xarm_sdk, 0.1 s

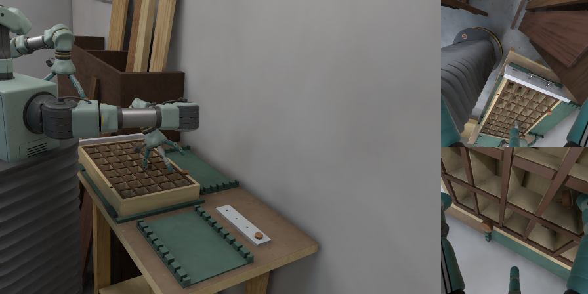R 457 -312 83, 13 -48 -87, 71 66 -25, 142, tips 0 -95 138, 83 48 139, -82 48 139. L 445 210 265, 0 -1 -100, 89 45 0, 142, tips 0 109 127, 95 -55 129, -95 -55 129. Base. Camera -691 -1046 715, 85 38 -37, 44 -89 11
right.set_servo_cartesian([456.7, -311.7, 83.1, -164.0, 25.3, 139.6])
right.set_gripper_position(850)
right.move_thumb(0.0, -95.2, 138.0)
right.move_index(82.6, 47.8, 138.7)
right.move_middle(-82.2, 47.8, 138.5)
left.set_servo_cartesian([444.7, 209.8, 264.7, -179.9, 0.3, 116.6])
left.set_gripper_position(850)
left.move_thumb(0.0, 109.2, 127.0)
left.move_index(94.9, -54.9, 129.0)
left.move_middle(-94.9, -54.8, 129.0)
base.move(0.0, 0.0, 0.0)

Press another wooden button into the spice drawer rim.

right.set_servo_cartesian([456.9, -311.4, 77.7, -164.0, 25.3, 139.6])
right.move_thumb(0.0, -95.4, 137.9)
right.move_index(82.9, 48.0, 138.5)
right.move_middle(-81.6, 47.7, 138.6)
left.set_servo_cartesian([444.5, 209.8, 264.7, -179.9, 0.3, 116.6])
left.move_thumb(0.0, 109.3, 126.9)
left.move_index(95.7, -55.5, 128.0)
left.move_middle(-95.7, -55.4, 128.0)
